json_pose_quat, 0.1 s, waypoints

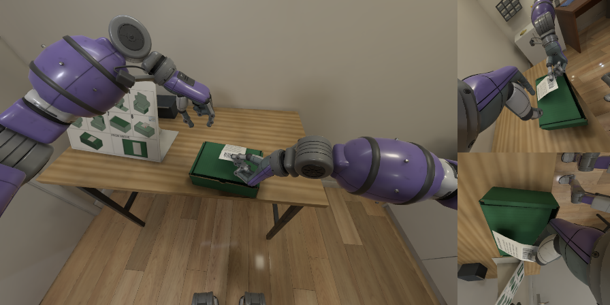R 451 -17 935, 60 79 -12, -34 11 -94, 0, tips 15 40 124, 17 50 125, 6 45 63, -10 43 55. L 511 83 1027, 0 -3 -100, -2 100 -3, 22, tips 15 -21 124, 15 -72 125, 7 -44 75, -10 -40 66. Base. Head 0 50. Camera 164 0 1308, 64 0 -76, 0 -100 0
{"right": {"position": [0.451, -0.017, 0.935], "rotation": [0.654, -0.660, 0.354, -0.100], "gripper": 0.000, "thumb": [0.015, 0.040, 0.124], "index": [0.017, 0.050, 0.125], "middle": [0.006, 0.045, 0.063], "ring": [-0.010, 0.043, 0.055]}, "left": {"position": [0.511, 0.083, 1.027], "rotation": [0.001, 0.012, -1.000, 0.013], "gripper": 0.022, "thumb": [0.015, -0.021, 0.124], "index": [0.015, -0.072, 0.125], "middle": [0.007, -0.044, 0.075], "ring": [-0.010, -0.040, 0.066]}, "base": [0.000, 0.000, 0.000], "head": [0.001, 0.871]}

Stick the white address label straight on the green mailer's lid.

{"right": {"position": [0.450, -0.018, 0.932], "thumb": [0.020, 0.056, 0.118], "index": [0.020, 0.035, 0.118], "middle": [0.006, 0.044, 0.064], "ring": [-0.010, 0.042, 0.056]}, "left": {"position": [0.516, 0.062, 1.014], "rotation": [0.001, -0.008, -1.000, 0.013], "index": [0.015, -0.073, 0.125], "ring": [-0.010, -0.040, 0.067]}, "base": [0.001, 0.000, 0.000], "head": [0.011, 0.872]}
